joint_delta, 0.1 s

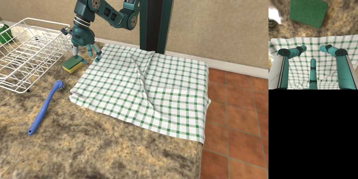R joints 14 36 99 -10 -96 -169, 569 -144 70, 0 0 -100, -87 50 0, 45, tips 0 -31 153, 27 15 152, -27 15 152. Torso joints 675. Camera 988 247 498, -57 -24 -79, -34 94 -4

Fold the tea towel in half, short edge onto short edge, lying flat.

R505481486501533507501t500499501i501500501m499501500
